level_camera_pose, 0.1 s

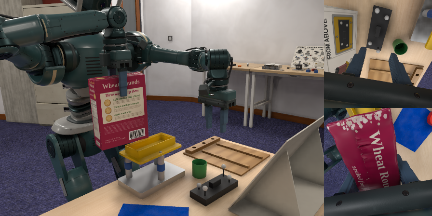R -136 157 800, 0 100 0, 56 0 -83, 59. L 163 282 807, 0 100 0, -65 0 76, 45. Base. Camera 1249, -1 26 97, 100 3 0
R466539450500600500556500417059 L541570452500600500435500576045 B500500500

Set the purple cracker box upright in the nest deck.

R473539458500600500561500421055
